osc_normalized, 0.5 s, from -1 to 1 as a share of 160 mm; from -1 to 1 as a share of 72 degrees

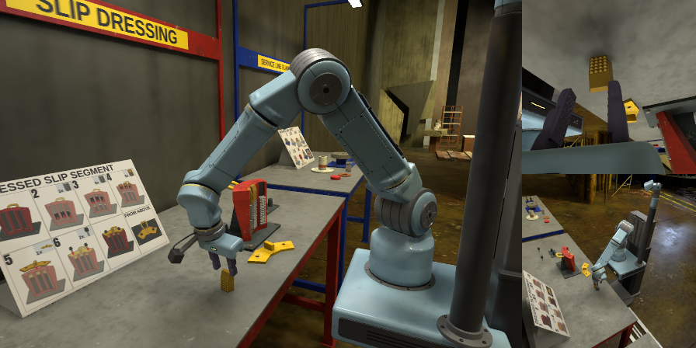R 449 241 69, -4 -24 -97, 98 -18 0, 40. Base. Camera 66 818 440, 41 -88 -22, -91 -42 0

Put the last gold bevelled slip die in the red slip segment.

[0.009, 0.006, -0.129, -0.002, 0.000, -0.021, -0.12, 0.000, 0.000, 0.000]
